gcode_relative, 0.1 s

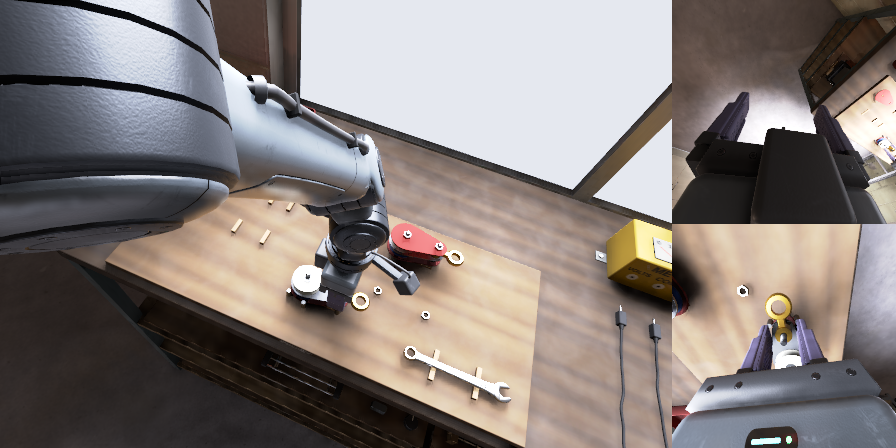R 178 -704 60, 0 0 -100, -91 42 0, 36. L 527 -7 349, 0 0 -100, 0 -100 0, 94. Camera -86 -631 632, 57 -10 -82, -5 -99 9

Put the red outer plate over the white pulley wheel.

T1 G91 G1 X0.0 Y0.0 Z0.0 A0.0 B0.0 C0.0 S30.9
